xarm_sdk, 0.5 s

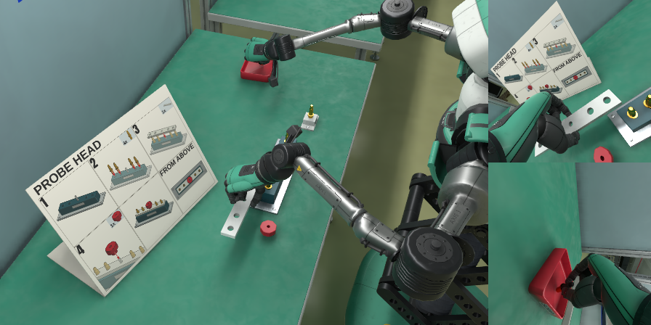R 727 -281 41, 9 -70 -71, 99 13 -1, 0, tips 15 37 124, 16 58 125, 7 45 63, -10 43 56, -22 42 51. L 514 350 109, 0 0 -100, -100 -7 0, 17, tips 14 -24 124, 15 -67 125, 7 -45 63, -10 -43 56, -22 -42 51. Base. Camera 203 1074 1036, 28 -64 -71, -92 -40 0
right.set_servo_cartesian([727.2, -281.1, 40.6, -179.6, 45.0, 98.0])
right.set_gripper_position(0)
right.move_thumb(15.5, 37.0, 124.3)
right.move_index(15.8, 58.1, 125.0)
right.move_middle(6.6, 45.2, 62.8)
right.move_ring(-10.0, 43.2, 55.8)
right.move_little(-21.9, 42.0, 51.0)
left.set_servo_cartesian([513.5, 349.9, 109.3, -179.8, 0.3, -86.2])
left.set_gripper_position(148)
left.move_thumb(14.4, -24.3, 124.1)
left.move_index(14.7, -67.3, 125.0)
left.move_middle(6.7, -44.9, 63.1)
left.move_ring(-10.4, -42.6, 55.7)
left.move_little(-22.0, -42.0, 51.0)
base.move(0.0, 0.0, 0.0)

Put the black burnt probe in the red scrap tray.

right.set_servo_cartesian([727.4, -280.9, 37.4, -179.7, 45.0, 98.0])
right.move_thumb(17.5, 53.3, 118.3)
right.move_index(18.8, 41.5, 118.2)
right.move_middle(6.6, 45.2, 62.7)
right.move_ring(-10.1, 43.5, 55.6)
right.move_little(-21.5, 42.1, 51.1)
left.set_servo_cartesian([513.5, 350.0, 109.6, -179.8, 0.3, -86.2])
left.set_gripper_position(17)
left.move_thumb(17.4, -45.3, 118.1)
left.move_index(17.9, -47.5, 119.0)
left.move_ring(-10.6, -42.8, 55.3)
left.move_little(-21.6, -42.0, 51.2)
base.move(0.2, 0.1, 0.0)
